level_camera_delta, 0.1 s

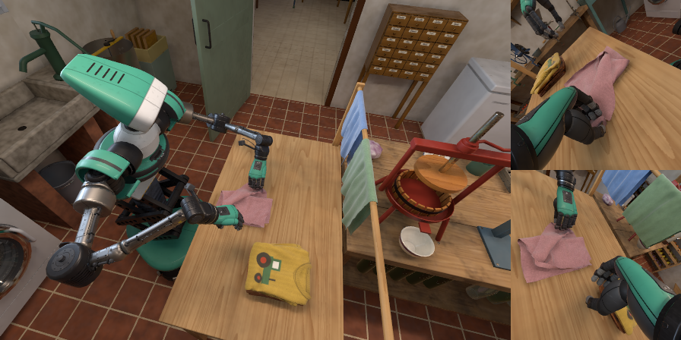R -66 788 405, 0 100 -1, 89 0 46, 30, tips 15 24 124, 21 69 125, 4 69 126, -12 70 121, -28 72 109. L 32 917 686, 0 100 -3, 26 3 97, 18, tips 15 -25 125, 21 -59 125, 4 -58 125, -13 -58 122, -27 -65 110. Base. Camera 1732, 4 76 64, 100 -5 0

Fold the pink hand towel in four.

R500500500500500500501t500499500i500500500m500500500r500500500l500501500 L500503499500500500489t500493500i500505500m500505500r500505500l500506500 B500500500
